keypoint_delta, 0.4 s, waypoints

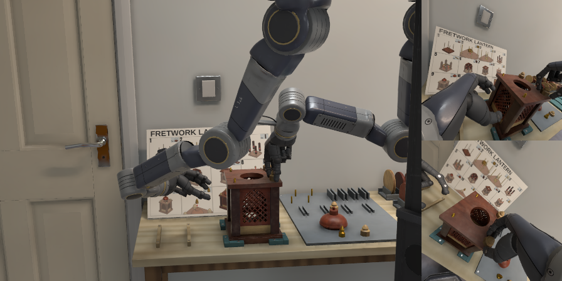R 165 395 1360, 1 100 -1, -15 1 99, 26, tips 16 25 125, 24 66 125, 6 67 125, -10 43 56, -22 41 51. L -27 437 1368, 86 49 13, 3 22 -98, 51, tips 15 -14 125, 24 -80 126, 6 -80 126, -10 -40 66, -21 -39 59. Base. Camera 581, -1 21 98, 100 3 0

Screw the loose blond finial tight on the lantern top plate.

R501500499535501515462500488t500497500i500504500m501505500r500498507l501498506 L501500500500500495499498504t500500500i500500500m500500500r500500500l500500500 B500500500
